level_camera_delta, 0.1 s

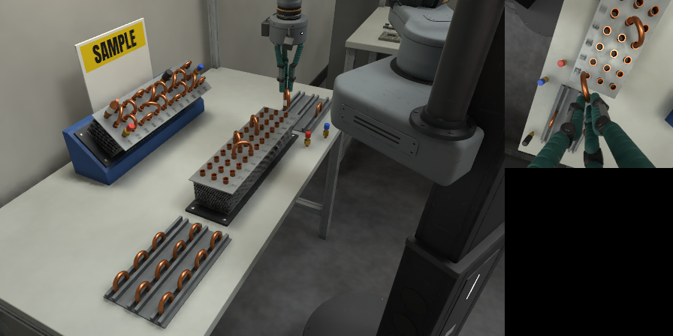R 96 506 1079, 0 100 1, -77 1 -63, 11. Base. Camera 678, 0 60 80, 100 0 0

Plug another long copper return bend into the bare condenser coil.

R469500465499488501489 B500500500
